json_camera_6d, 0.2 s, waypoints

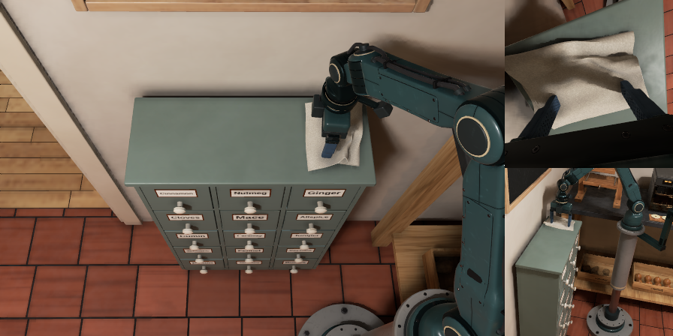R 160 -76 961, -1 42 91, -9 90 -42, 92. Camera 1792, 1 -42 -91
{"arm": {"position": [0.160, -0.076, 0.961], "rotation": [0.996, 0.086, -0.025, -0.088, 0.902, -0.422], "gripper": 0.092}}

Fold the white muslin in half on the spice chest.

{"arm": {"position": [0.160, -0.076, 0.963], "rotation": [0.996, 0.086, -0.025, -0.088, 0.903, -0.421], "gripper": 0.092}}
